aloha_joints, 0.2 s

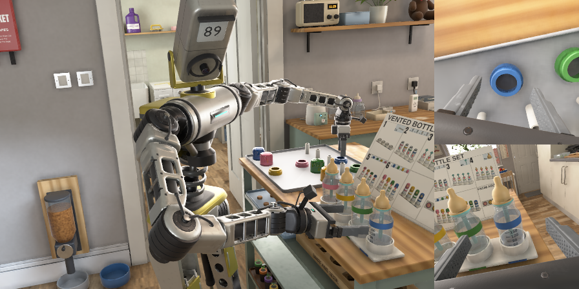R joints 51 45 -89 113 -42 -32 -78, 484 -27 112, 76 64 -14, 64 -77 0, 110. L joints 59 84 -76 50 -82 75 -16, 315 692 58, 0 0 -100, 31 -95 0, 72. Torso joints 486. Base. Camera 647 -977 598, -47 83 -28, 88 48 -6
[1.031, 1.459, -1.320, 0.878, -1.436, 1.317, -0.286, 0.66, 0.885, 0.784, -1.550, 1.968, -0.738, -0.550, -1.364, 1.00, 0.486, 0.000, 0.000, 0.000]

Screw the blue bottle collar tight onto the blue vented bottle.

[0.981, 1.427, -1.337, 0.833, -1.395, 1.260, -0.310, 0.66, 0.829, 0.766, -1.528, 1.919, -0.821, -0.529, -1.319, 0.64, 0.486, 0.000, 0.000, 0.000]
